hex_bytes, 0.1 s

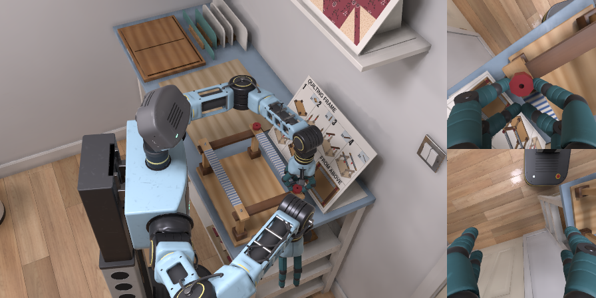R 173 1122 579, 0 100 0, -11 0 99, 112, tips 19 -66 131, 19 66 131, -19 66 131, -19 -66 131. L 259 1253 915, 0 100 0, -99 0 15, 25, tips 19 20 130, 19 -21 131, -19 -7 126, -19 7 127. Base. Camera 2259, 1 76 65, 100 -1 0

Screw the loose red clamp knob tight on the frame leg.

8008008008008008000008008008008008008008008008008008008008067CE7FF7FD801AD1E937F48137F68007F38008007F27FD800800800800800800
